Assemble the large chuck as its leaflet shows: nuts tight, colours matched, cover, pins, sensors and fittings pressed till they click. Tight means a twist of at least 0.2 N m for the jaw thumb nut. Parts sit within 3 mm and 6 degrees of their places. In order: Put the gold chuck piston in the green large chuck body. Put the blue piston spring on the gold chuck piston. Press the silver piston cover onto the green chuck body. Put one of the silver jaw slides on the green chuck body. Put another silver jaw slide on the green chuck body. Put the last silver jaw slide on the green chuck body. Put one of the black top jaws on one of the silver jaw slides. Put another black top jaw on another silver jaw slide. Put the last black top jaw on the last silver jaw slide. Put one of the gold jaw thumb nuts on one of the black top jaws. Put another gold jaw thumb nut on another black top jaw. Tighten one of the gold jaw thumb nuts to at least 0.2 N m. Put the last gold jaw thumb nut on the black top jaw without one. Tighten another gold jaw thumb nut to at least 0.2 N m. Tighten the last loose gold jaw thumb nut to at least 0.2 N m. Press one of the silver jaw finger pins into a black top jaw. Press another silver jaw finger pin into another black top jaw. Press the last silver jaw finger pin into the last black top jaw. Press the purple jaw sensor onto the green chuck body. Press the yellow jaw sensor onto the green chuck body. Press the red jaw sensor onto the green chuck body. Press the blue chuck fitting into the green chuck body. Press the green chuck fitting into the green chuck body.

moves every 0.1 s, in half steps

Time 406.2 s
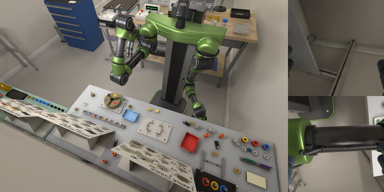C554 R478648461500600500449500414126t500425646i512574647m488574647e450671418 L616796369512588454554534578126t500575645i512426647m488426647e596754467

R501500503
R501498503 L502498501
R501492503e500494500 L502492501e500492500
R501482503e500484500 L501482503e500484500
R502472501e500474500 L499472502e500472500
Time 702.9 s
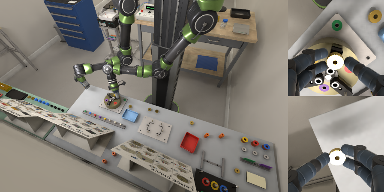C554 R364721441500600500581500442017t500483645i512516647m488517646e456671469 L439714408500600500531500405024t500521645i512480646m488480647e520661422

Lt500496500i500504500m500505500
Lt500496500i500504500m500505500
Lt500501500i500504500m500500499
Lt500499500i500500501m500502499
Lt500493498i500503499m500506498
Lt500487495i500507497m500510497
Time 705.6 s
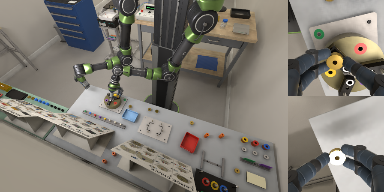C554 R364721441500600500581500442017t500483645i512516647m488517646e456671469 L438714408501600500432501427016t500517645i512484646m488484646e536668420

L503500499500548500500
L502500501501548503500
L502500501501550503500
L504500502502550501500
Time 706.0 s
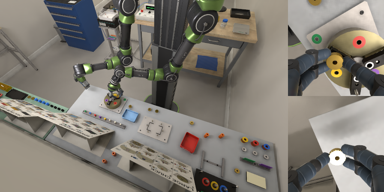C554 R364721441500600500581500442017t500483645i512516647m488517646e456671469 L438714408500600500414500449016t500517645i512484646m488484646e539669419

L502500501500550500500
L502500501500540500500
L502500501499526502500
hold
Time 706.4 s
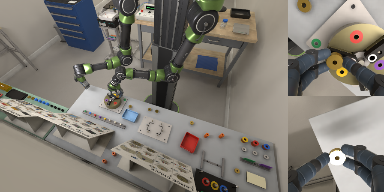C554 R364721441500600500581500442017t500483645i512516647m488517646e456671469 L438714408501600500405500468016t500517645i512484646m488484646e540670419

hold
Rt500508497i500490496
hold
hold
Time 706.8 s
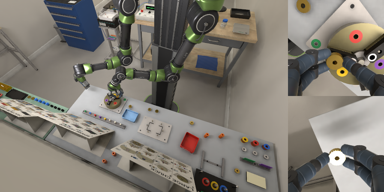C554 R364721441500600500581500442017t500482645i512516646m488516646e456671469 L438714408500600500405500469016t500517645i512484646m488484646e541670419

Lt500493498i500506498m500506498
Lt500501500i500501500m500501500
Lt500501500i500499500m500499500
Lt500503500i500497500m500497500
Lt500503500i500496500m500496500
Lt500505500i500494500m500493500
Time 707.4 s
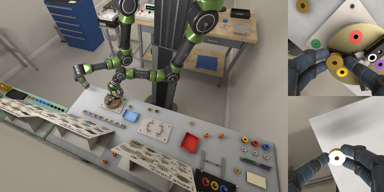C554 R364721441500600500581500442017t500482645i512516646m488516646e456671469 L438715408500600500405500469023t500521645i512480646m488480647e541670419

hold
Lt500503500m500497500
hold
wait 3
L502498501500492500500
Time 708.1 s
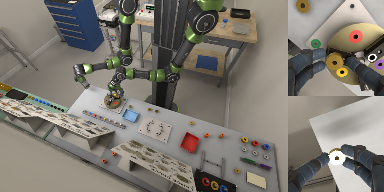C554 R364721441500600500581500442017t500482645i512516646m488516646e456671469 L438715408500600500405500469031t500525645i512476646m488476647e541670419

L504498500500476500500
L504498500500462500500
L504498500500454500500
L502498501500452500500
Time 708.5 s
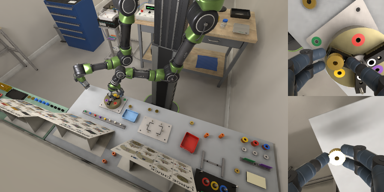C554 R364721441500600500581500442017t500482645i512516646m488516646e456671469 L439715408500600500412500453031t500525645i512476646m488476647e540669419

L502498501500450500500
L503498499500450500500
L503498499500450500500
L503498499498450499500
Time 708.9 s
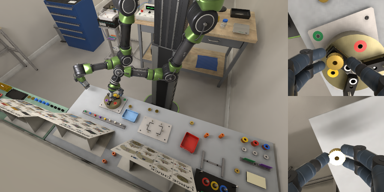C554 R364721441500600500581500442017t500482645i512516646m488516646e456671469 L439715408500600501429501430031t500525645i512476646m488476647e537669420

L502498501498450499500
L502498501498450499500
L504498500500452500500
L504498500500452500500
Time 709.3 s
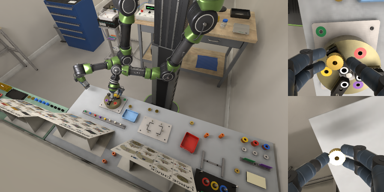C554 R364721441500600500581500442017t500482645i512516646m488516646e456671469 L438714408500600501452501413031t500525645i512476646m488476647e533667421

L504498500500450500500
L504500502500450500500
L502498501498450499500
L504500502498452499500
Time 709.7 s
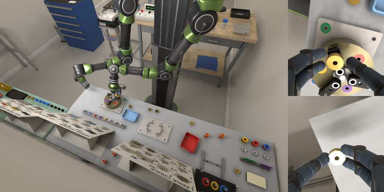C554 R364721441500600500581500442017t500482645i512516646m488516646e456671469 L439715408500600501478501402031t500525645i512476646m488476647e529665421

L504498500500452500500
L504498500500450500500
L503498499500450500500
L503498499500450500500
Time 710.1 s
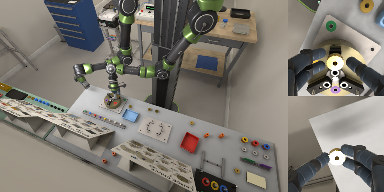C554 R364721441500600500581500442017t500482645i512516646m488516646e456671469 L439715408500600500507500400031t500525645i512476646m488476647e524663422

L502498501500452500500
L502498501500460500500
L504498502500474500500
hold
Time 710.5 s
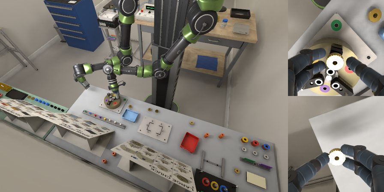C554 R364721441500600500581500442017t500482645i512516646m488516646e456671469 L439715408500600500530500405031t500525645i512476646m488476647e520661422

hold
hold
hold
Lt500496500i500504500m500506499
Lm500506499
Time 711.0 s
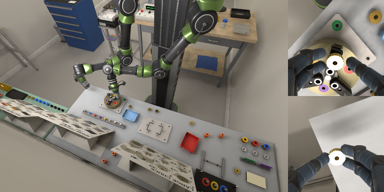C554 R364721441500600500581500442017t500482645i512516646m488516646e456671469 L439714408500600500532501405030t500524645i512477646m488477647e520661422

Lt500496500i500504500m500505500
Lt500496500i500504500m500504500
Lt500496500i500504500m500504500
Lt500496500i500504500m500505500
Lt500501500i500504500m500499500
Lt500499500i500499500m500501500
Lt500495498i500502499m500504498
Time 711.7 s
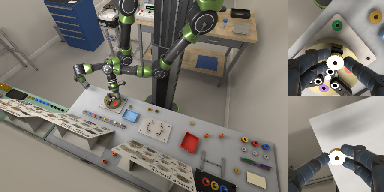C554 R364721441500600500581500442017t500482645i512516646m488516646e456671469 L439714408500600500532501405020t500520646i512483647m488482647e520661422

Lt500491497i500505498m500507498
hold
hold
hold
hold
Rt500509497i500492497
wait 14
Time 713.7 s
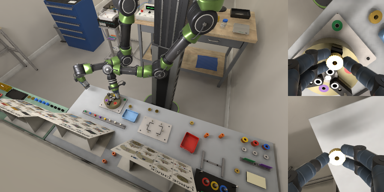C554 R364721441500600500581500442017t500482645i512516646m488516646e456671469 L439715408500600500532501405017t500518645i512483646m488483647e520661422

L502498501500508500500
L502498501500520500500
L502498501500530500500
L503498499500536500500
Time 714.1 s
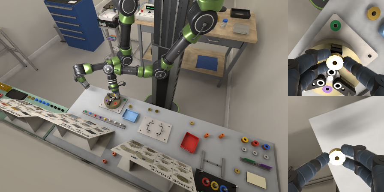C554 R364721441500600500581500442017t500482645i512516646m488516646e456671469 L439714408500600501521501402017t500518645i512483646m488484647e521662422

L503498499500540500500
L504500500500540500500
L504498502499540502500
L504498502499540502500
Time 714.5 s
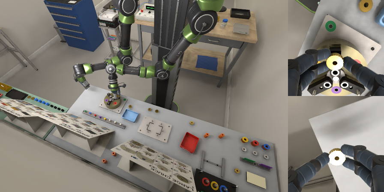C554 R364721441500600500581500442017t500482645i512516646m488516646e456671469 L439715408500600501498501400017t500518645i512483646m488483647e525664422

L504498502499540502500
L504498502500542500500t500492497i500505498
L504500500500540500500i500506498m500507498
L503500499500540500500t500491497
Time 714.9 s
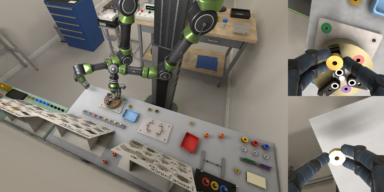C554 R364721441500600500581500442017t500482645i512516646m488516646e456671469 L439715408500600501475501403017t500517645i512483646m488483647e529666421

L502498501499540502500t500490497i500507498m500508497
L504498502499540502500
L504498502500540500500
L504498502500540500500t500490496
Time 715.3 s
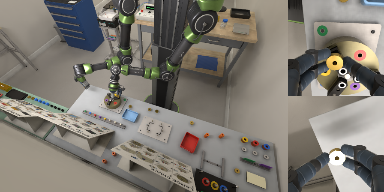C554 R364721441500600500581500442017t500482645i512516646m488516646e456671469 L439714408500600500453501412016t500517645i512484646m488484646e533667421

L502500501500542500500
L502500501499542502500
L502498501499534502500
hold
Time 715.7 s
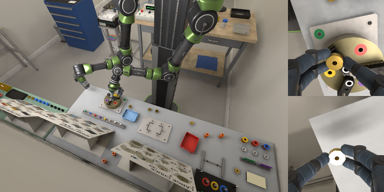C554 R364721441500600500581500442017t500482645i512516646m488516646e456671469 L439715408500600500435500424016t500517645i512484646m488484646e536668420

hold
hold
hold
Lt500493497i500505498m500506498
Lt500498499i500502499m500502499
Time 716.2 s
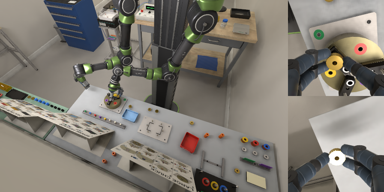C554 R364721441500600500581500442017t500482645i512516646m488516646e456671469 L439715408500600500434500425017t500518645i512484646m488484646e536668420

Lt500501500i500499500m500499500
Lt500502500i500498500m500498500
Lt500503500i500496500m500497500
Lm500497500
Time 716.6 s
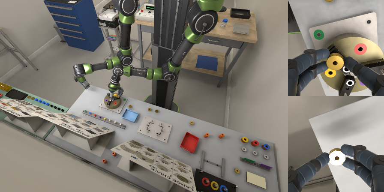C554 R364721441500600500581500442017t500482645i512516646m488516646e456671469 L439715408500600500434500425023t500521645i512481646m488481646e536668420

hold
Lt500501500m500498500
Li500499500m500498500
Lt500501500
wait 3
Li500499500
Lt500501501
hold
hold
L502500501500488500500
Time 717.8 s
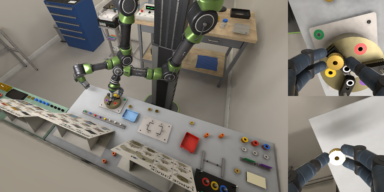C554 R364721441500600500581500442017t500482645i512516646m488516646e456671469 L439715408500600500434500425028t500524646i512478646m488478647e536668420

L504500502500468500500
L504498502500448500500
L504498502500438500500
L502498501500434500500
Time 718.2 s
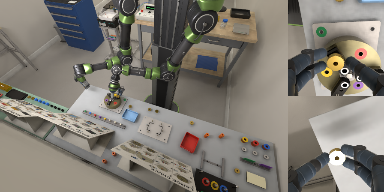C554 R364721441500600500581500442017t500482645i512516646m488516646e456671469 L439715408500600500453500412028t500524646i512478646m488478647e533667421

L502498501498434499500
L502498501498432499500
L502498501498432499500
L502498501500432500500
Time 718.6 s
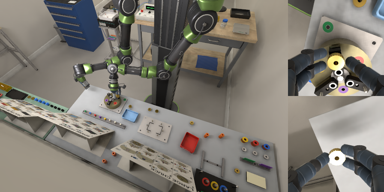C554 R364721441500600500581500442017t500482645i512516646m488516646e456671469 L439715408500600500490500400028t500524646i512478646m488478647e527665422

L504498502500446500500
L504498502500466500500
hold
hold
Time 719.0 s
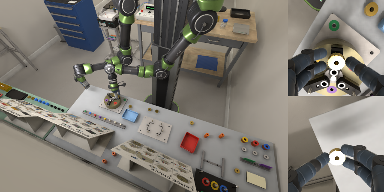C554 R364721441500600500581500442017t500482645i512516646m488516646e456671469 L439715408500600500515500401028t500524646i512478646m488478647e523663422

hold
hold
L503498499
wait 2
Lt500494499i500504500m500505500
hold
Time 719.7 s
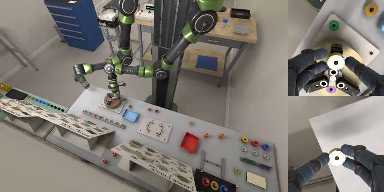C554 R364721441500600500581500442017t500482645i512516646m488516646e456671469 L439715408500600500515500401024t500521646i512479646m488480647e522662422

Lt500494500i500504500m500505500
Lt500501500i500504500m500505500
Li500504500m500502500
Li500504500m500500499
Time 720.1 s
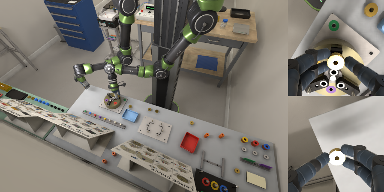C554 R364721441500600500581500442017t500482645i512516646m488516646e456671469 L439715408500600500515500401021t500521646i512483647m488483646e522662422

Lt500499500i500499500m500501500
Lt500494499i500502499m500504499
Lt500491497i500505498m500507498
Lt500493498i500504499m500505499
Li500505498m500506498
Lt500493498
Lm500507498
Li500505499
hold
Lt500492497i500506498
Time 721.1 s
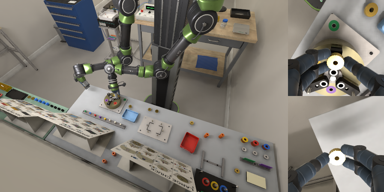C554 R364721441500600500581500442017t500482645i512516646m488516646e456671469 L439715408500600500515500401017t500519645i512484646m488485647e522663422

hold
hold
Lt500491497m500507497
hold
Li500506498m500508497
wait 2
L504498502500514500500t500490497i500507498
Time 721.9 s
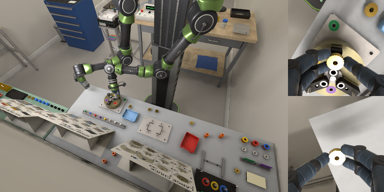C554 R364721441500600500581500442017t500482645i512516646m488516646e456671469 L439715408500600500515500401017t500519645i512484646m488485646e522663422

L504498502500538500500
Rm500491497 L504498502500562500500
L504498502500574500500
L504498502500580500500
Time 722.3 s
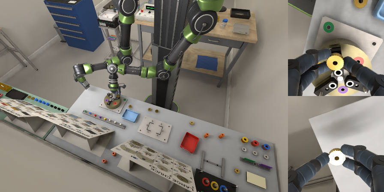C554 R364721441500600500581500442016t500482645i512516646m488516646e456671469 L439715408501600500481500402017t500518645i512484646m488485646e527665422

L504498502499580502500
L504498500499582502500
L504500500499582502500
L504500500499582502500
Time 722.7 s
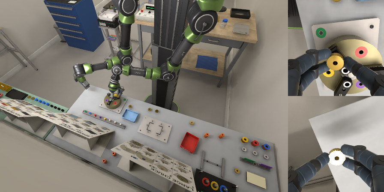C554 R364721441500600500581500442016t500482645i512516646m488516646e456671469 L439715408501600500439500421017t500518645i512484646m488485646e534668421

L502498501501566503500
L503498499502542501500
hold
hold
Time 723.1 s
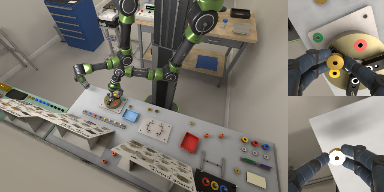C554 R364721441500600500581500442016t500482645i512516646m488516646e456671469 L439715408501600500422500437017t500518645i512484646m488485646e538669420

hold
L504498502
Lt500493497i500505498m500506498
Lt500497499i500502499m500502499
Lt500501500i500499500m500499500
Lt500502500i500498500m500498500
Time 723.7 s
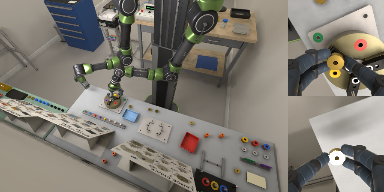C554 R364721441500600500581500442016t500482645i512516646m488516646e456671469 L439715408500600500422500438019t500520645i512483646m488484646e538669420

Lt500503500i500497500m500497500
Lt500503500i500496500m500496500
Li500497500m500497500
Lt500501500i500498500m500497500
Li500498500
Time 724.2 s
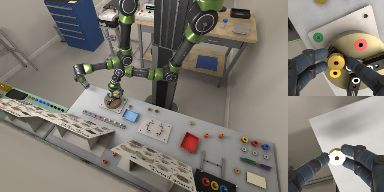C554 R364721441500600500581500442016t500482645i512516646m488516646e456671469 L439714408500600500422501438027t500523645i512479646m488479647e538669420

Lm500498500
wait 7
L503500499500486500500
L502500501500462500500
L502498501500438500500
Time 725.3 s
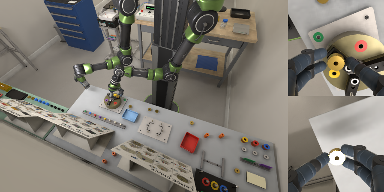C554 R364721441500600500581500442016t500482645i512516646m488516646e456671469 L439715408501600500427501432028t500523645i512478646m488478647e538669420

L502498501500426500500
L500498500498420499500
L500498500498420499500
L500496500498420499500
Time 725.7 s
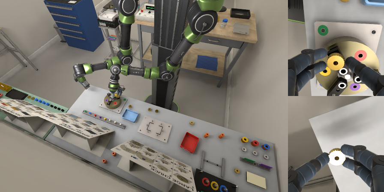C554 R364721441500600500581500442016t500482645i512516646m488516646e456671469 L439715408501600501462501407028t500523645i512478646m488478647e531666421

L502498501500420500500
L504498500500418500500
L504498500500432500500
L503498499498458499500
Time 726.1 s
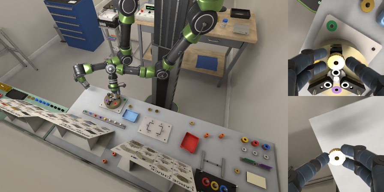C554 R364721441500600500581500442016t500482645i512516646m488516646e456671469 L439715408500600501507501400028t500523645i512478646m488478647e524663422

hold
L502498501
hold
hold
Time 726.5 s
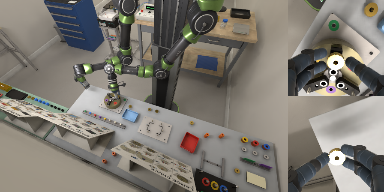C554 R364721441500600500581500442016t500482645i512516646m488516646e456671469 L439715408500600500515500401028t500523645i512478646m488478647e522662422

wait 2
Lt500495500i500505500m500505500
hold
Lt500495500m500505500
Lt500501500i500505500m500505500
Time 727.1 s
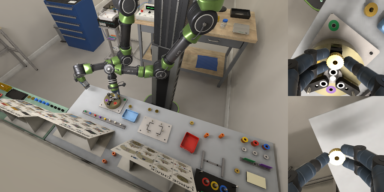C554 R364721441500600500581500442016t500482645i512516646m488516646e456671469 L439715408501600500515500401020t500520646i512482647m488483647e522662422

Li500501500m500505500
Li500499500m500505500
Lt500495499i500502499m500502499
Lt500491498i500505499m500504498
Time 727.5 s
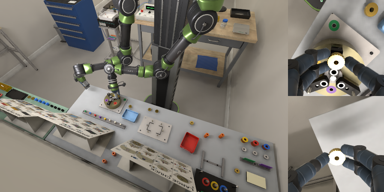C554 R364721441500600500581500442016t500482645i512516646m488516646e456671469 L438715408501600500515500401019t500520646i512483646m488485647e522662422

Lt500492498
Lt500494498i500504499m500503498
Lt500494498i500505498m500504498
Lt500493497i500506498m500505498
hold
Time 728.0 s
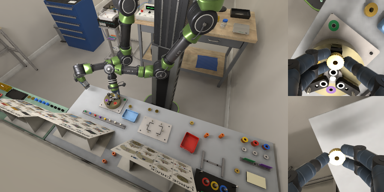C554 R364721441500600500581500442016t500482645i512516646m488516646e456671469 L439715408501600500515500401018t500519645i512483646m488484646e522662422

hold
Lt500493498
hold
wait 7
L502498501500514500500
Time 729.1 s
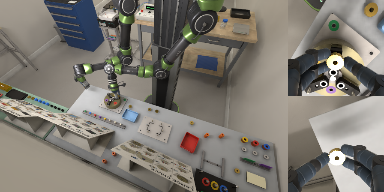C554 R364721441500600500581500442016t500482645i512516646m488516646e456671469 L439715408501600500514500401018t500519645i512483647m488484646e522662422

L502498501500538500500
L502498501500560500500
L504498502499574502500
L504498502499580502500
